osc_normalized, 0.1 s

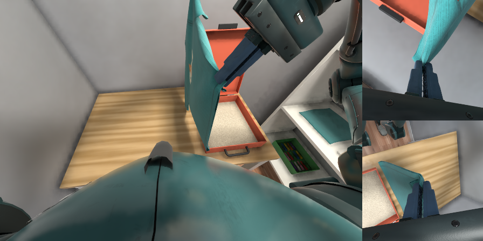R 289 -115 402, 0 53 -85, 0 85 53, 5. L 611 -108 485, 65 -32 -69, 1 91 -42, 4. Base. Camera 103 -10 533, 60 -8 -80, -13 -99 0

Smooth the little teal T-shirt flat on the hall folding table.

[0.000, 0.000, 0.000, 0.000, 0.000, 0.000, 0.89, 0.000, 0.000, 0.000, 0.000, 0.000, 0.000, 0.89, 0.000, 0.000, 0.000]
